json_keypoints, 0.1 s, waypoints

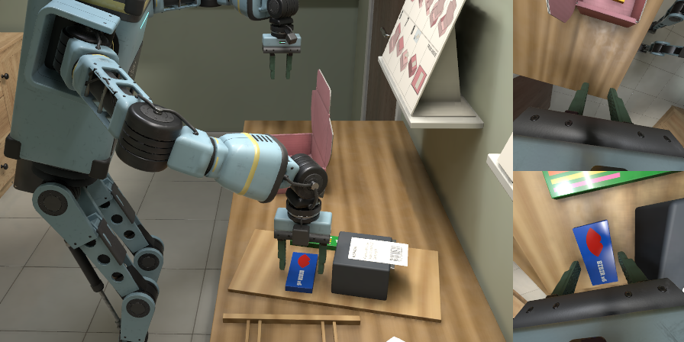R 480 -478 36, -1 0 -100, 97 -24 -1, 69. L 500 258 208, -3 0 -100, -100 -2 3, 36. Base. Camera 344 -1471 770, 4 89 -46, 100 -5 -1
{"right": {"points": [480.5, -477.2, 155.7, 436.7, -466.9, 35.9, 522.9, -488.3, 35.5]}, "left": {"points": [503.2, 257.7, 327.9, 471.7, 257.4, 208.8, 527.4, 258.4, 207.1]}, "base": [0.0, 0.0, 0.000]}

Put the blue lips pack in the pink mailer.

{"right": {"points": [481.7, -477.9, 144.4, 437.0, -467.4, 25.0, 523.4, -488.0, 23.9]}, "left": {"points": [503.0, 258.0, 328.0, 471.6, 257.2, 208.9, 527.3, 258.8, 207.2]}, "base": [-0.1, -0.2, 0.000]}
